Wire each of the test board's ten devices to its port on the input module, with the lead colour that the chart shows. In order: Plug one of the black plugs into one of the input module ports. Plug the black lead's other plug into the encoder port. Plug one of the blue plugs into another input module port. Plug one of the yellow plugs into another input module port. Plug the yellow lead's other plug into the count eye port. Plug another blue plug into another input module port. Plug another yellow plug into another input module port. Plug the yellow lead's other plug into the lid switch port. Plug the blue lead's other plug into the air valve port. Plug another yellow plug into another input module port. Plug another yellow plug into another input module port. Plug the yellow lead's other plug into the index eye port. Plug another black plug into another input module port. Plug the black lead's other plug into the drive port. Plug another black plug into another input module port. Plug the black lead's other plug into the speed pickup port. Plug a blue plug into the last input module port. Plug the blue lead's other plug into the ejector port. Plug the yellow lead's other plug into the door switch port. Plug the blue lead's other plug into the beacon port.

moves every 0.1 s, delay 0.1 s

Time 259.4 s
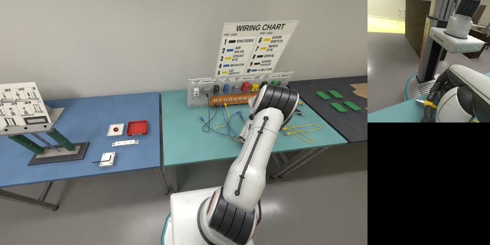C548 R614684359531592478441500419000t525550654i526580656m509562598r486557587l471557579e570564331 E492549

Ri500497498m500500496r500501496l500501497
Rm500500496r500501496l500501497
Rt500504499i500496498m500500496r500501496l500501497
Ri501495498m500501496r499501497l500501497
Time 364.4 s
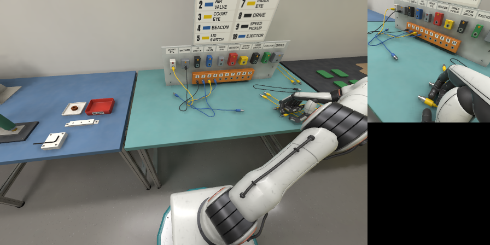C549 R642634381465592484459500591012t524543655i524591656m509561605r486557594l470555584e596565306 E492549

hold
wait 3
R500499500
R501500500500501500500
hold
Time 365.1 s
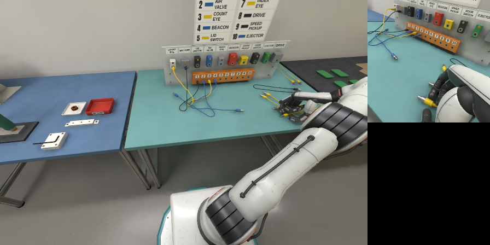C549 R643634381465592484460500591012t524543655i524591656m509561605r486557594l470555584e596565306 E492549

R500500499
R500501499
hold
R499501499
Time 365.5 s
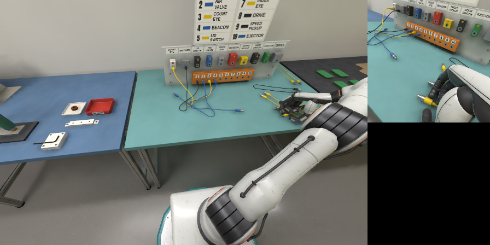C549 R643635381465592484460500592012t524543655i524591656m509561605r486557594l470555584e597565306 E492549

hold
R499499499
hold
Ri500499500
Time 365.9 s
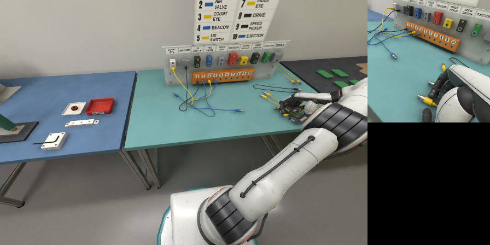C549 R643635381465592484460500592012t524543654i524591656m509561605r486557594l470555584e597565306 E492549

hold
hold
hold
hold
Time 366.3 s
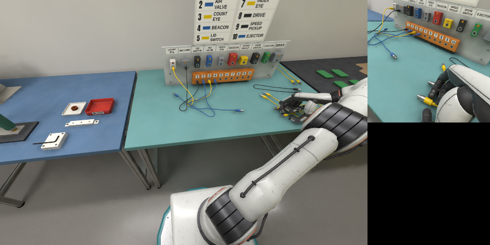C549 R643635381465592484460500592012t524543654i525590656m509561605r486557594l470555584e597565306 E492549

hold
hold
Rt500502500i500497500
Rt500505500i500495500
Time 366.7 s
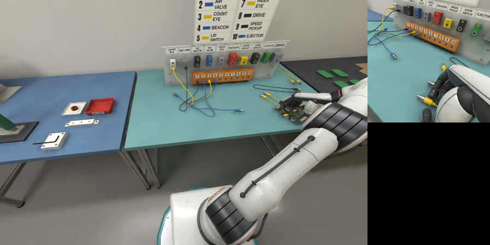C549 R643635381465592484460500592012t524543654i525590656m509561605r486557594l470555584e597565306 E492549

R498500499
Ri501495500
R499501500t500502500i501495500
Rt500502500i501495500
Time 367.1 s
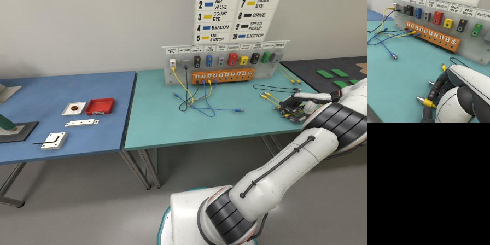C549 R643635381465592484460500592004t525548654i526584657m509561605r486557594l470555584e596565306 E492549

Rt500502500i500495500
R499500499t500503500i500495500
Rt500500499i500499499r500500499
Rt500504498i501496497m500500496r500501496l500501497
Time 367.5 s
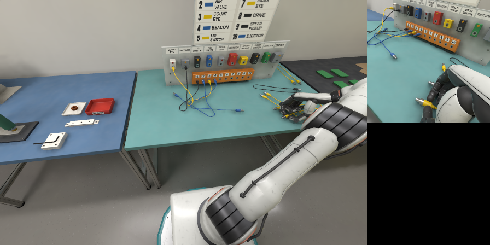C549 R643635381465592484460500592001t525549654i526581657m509561605r486557594l470555584e596565306 E492549

Rt501508496i502493495m500499495r500500496l501500496
Rt501505498i501495497m500500495r500500496l501501496
Rt500503499i500497499m500500495r500500496l501501496
Rt500503500m500500495r500500496
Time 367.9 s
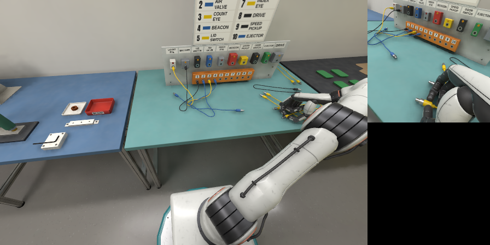C549 R643635381465592484460501592000t525550653i526580656m509561599r486557589l470556579e596565306 E492549

R499500499m500500496r500501496l500501497
Rm500500496r500501496l500501497
Ri501495498m500500496r500501496l500501497
Rt501505499i501494498m500500496r500501496l500501497
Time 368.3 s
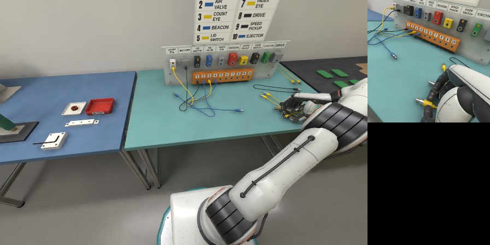C549 R643635381465592484460500592000t525550654i526581656m509561594r486558584l470558575e596565306 E492549

Rt501506498i501493497m500501497l500501497
Rm500502498r499502498
Rt501508497i502492496m500502498r499502498l500501499
hold
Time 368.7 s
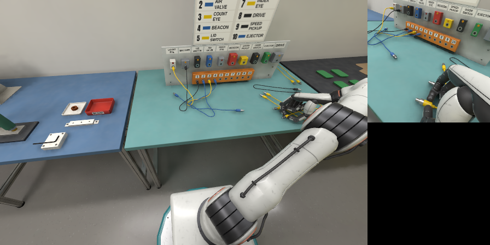C549 R643635381465592484460500592000t525550654i526580656m509563590r486560580l469559572e596565306 E492549

Rt501509497i502491496m500501499r500502499
hold
hold
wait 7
R499496500
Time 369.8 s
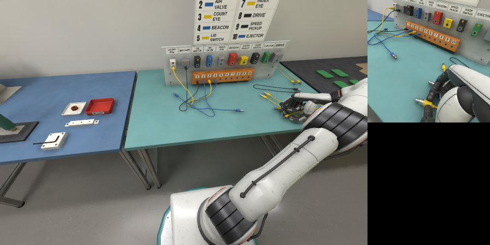C549 R643635381465592484460500592000t525551654i527580656m509564589r486561580l469560572e596565306 E492549

R499493501500501500500
R496490501500503500500t501506498i500494497
R492488501499506499500t501503499i500496498r499500499
R485488502499511499500
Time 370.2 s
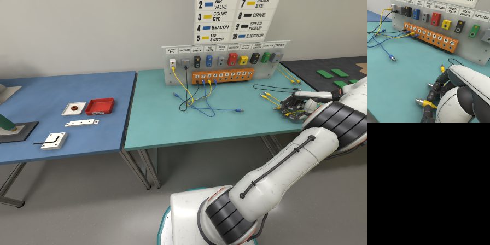C549 R642633381465592485463501593000t524550654i526580657m509564589r486561580l469560572e595564306 E492549

R480490504499514499500i501495498
R478491505498516499500t501506498i501494497
R478491505498517499500t501507497
R477491506499517499500t501508497i501492496
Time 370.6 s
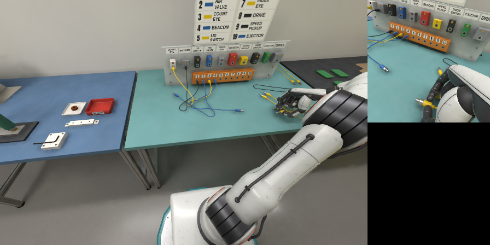C549 R632628384462592491487505599001t525550654i526580657m509564589r485561579l469560572e582549299 E492549

R476492507499516499500
R475494509498516499500t501509496i502491495
R474497511498516500500
R473499512498516501500t502510496i502490495
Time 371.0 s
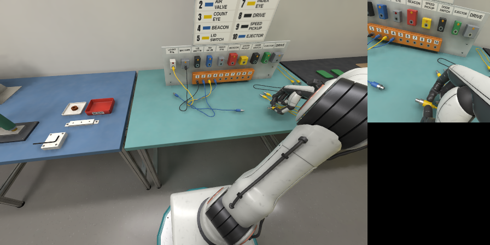C549 R622626389461592497512508599000t524551654i526580656m509564589r485561579l469560572e569540294 E492549

R473499513498516501500
R472498513498516500500
R472498512498516500500
R473498512498516500500
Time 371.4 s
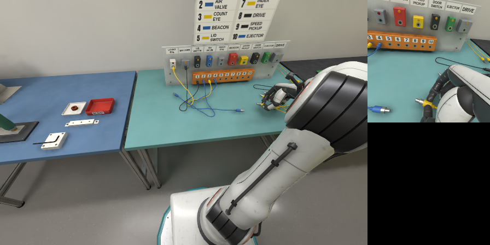C549 R611626394459591503533512594000t525551654i526580657m509564589r485561579l469560572e561536290 E492549

R474498514497516501500
R474498515497516501500
R474499515498516500500
R474499513498516500500
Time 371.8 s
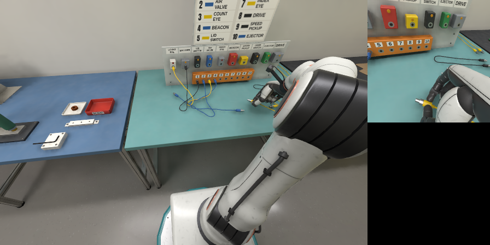C549 R600626401459591509555517582000t525551654i526580657m509564589r485561579l469560572e552534287 E492549

R475498512498516501500
R475498513498516501500
R475497516497516501500
R477499521497516502500
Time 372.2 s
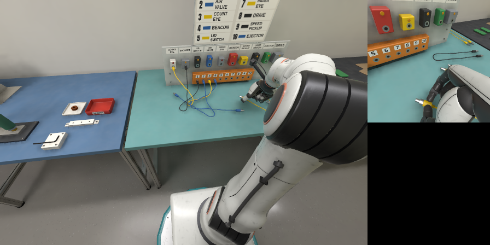C549 R588625408461591517575521563000t525551654i526580657m509564589r485561579l469560572e546532284 E492549

R481500525498516502500
R482500525499516502500
R482499524499517502500
R482500524499517503500
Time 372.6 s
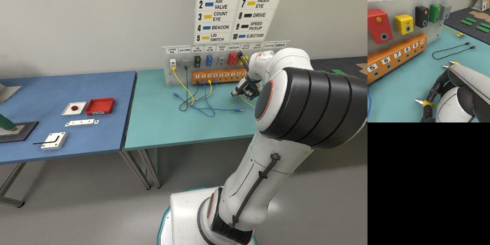C549 R580625419463590524588525541000t525551654i526580657m509564589r485561579l469560572e545534291 E492549

R482501526499516503500
R482501526499516502500
R482500526499516502500
R482500527499515502500
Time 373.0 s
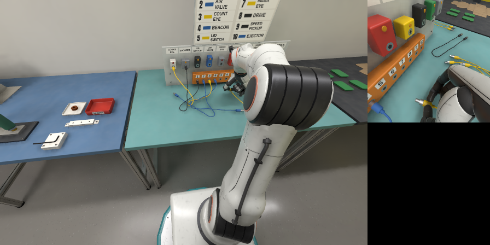C549 R572626431467589531594529517000t525551654i526580657m509564589r485561579l469560572e544537302 E492549

R483501528499512502500
R488501524500507501500
R495500518
R498499513
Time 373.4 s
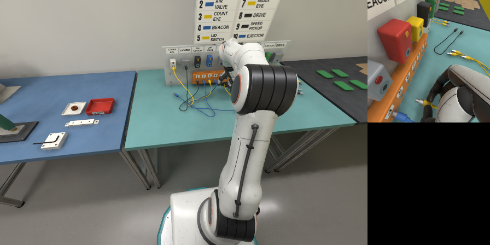C549 R567627442470589534595530505000t525551654i526580657m509564589r485561579l469560572e543543312 E492549

R499499509
R498499506t501508497i501492496
R498499504t501505498i501494497
R499499503t501504499i501495498
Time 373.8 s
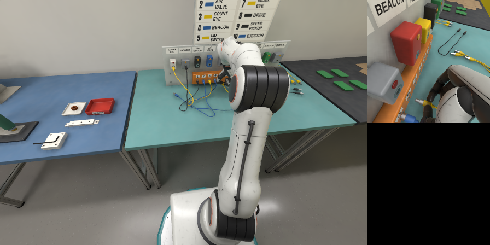C549 R566626446469589534595530506000t525551654i526580657m509564589r485561579l469560572e543544315 E492549

R500499502
hold
hold
hold
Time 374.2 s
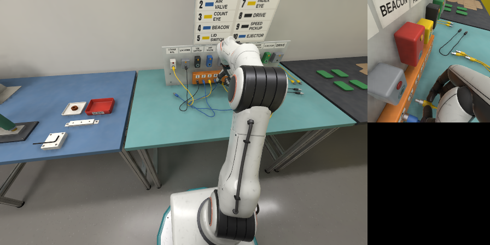C549 R566627447469589534595531506001t525550655i526580657m509564589r485561579l469560572e543545316 E492549

hold
hold
hold
hold
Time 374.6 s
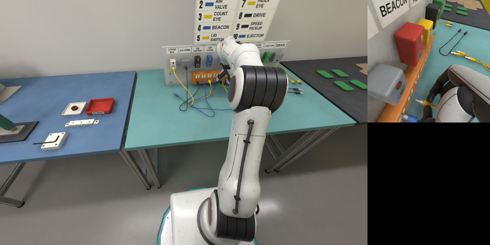C549 R566626447469589535595531506001t525550655i526580657m509564589r485561579l469560572e543545316 E492549

hold
hold
hold
hold
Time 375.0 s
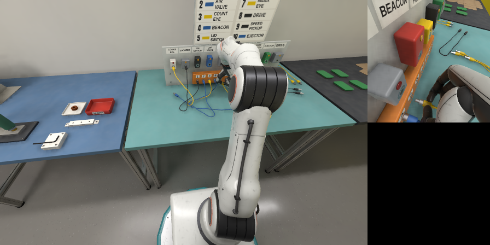C549 R566626447469589535595531506001t525550655i526580657m509564589r485561579l469560572e543545316 E492549

hold
hold
hold
hold
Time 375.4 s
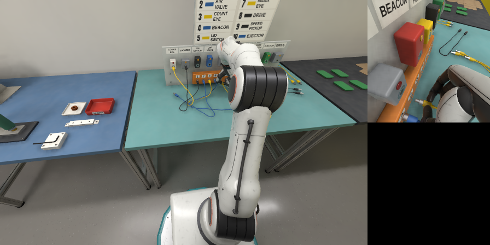C549 R566626447469589535595531506001t525550655i526580657m509564589r485561579l469560572e543545316 E492549

R500498500
R500497500499499500500
R500497501499498500500
R500496502499498500500
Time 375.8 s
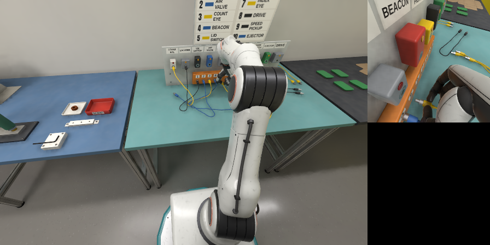C549 R566626447469589533595531507001t525550655i526580657m509564589r485561579l469560572e543545316 E492549

R500497502499498500500
R500498502
R500499502
R499499501
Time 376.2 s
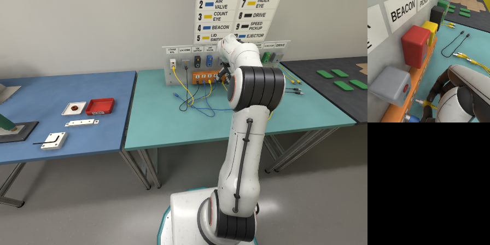C549 R566625448468589532595531508001t525550655i526580657m509564589r485561579l469560572e543546318 E492549

R499499501
hold
R500498500
R500498500
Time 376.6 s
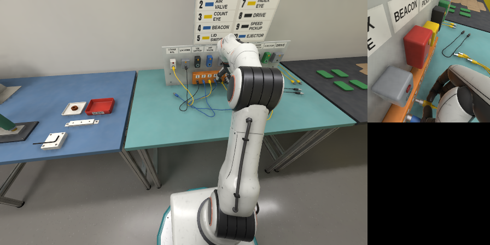C549 R566625449468589532595531508001t525550655i526580657m509564589r485561579l469560572e543546319 E492549

hold
R500499501
hold
R500499501
